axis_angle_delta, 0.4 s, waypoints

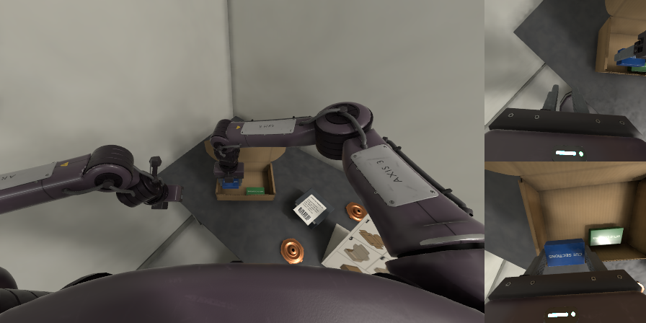R 476 51 101, 0 0 -100, -1 -100 0, 69. L 376 241 181, 34 0 -94, -1 -100 0, 26. Base. Head 0 53. Camera 130 3 712, 60 0 -80, 0 -100 0

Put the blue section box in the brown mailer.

right position: -0.1 -0.4 -7.5; rotation: -0.45 -0.90 0.01 0.3; gripper: 6.0
left position: 0.0 0.0 0.0
base: 0.0 0.0 0.0
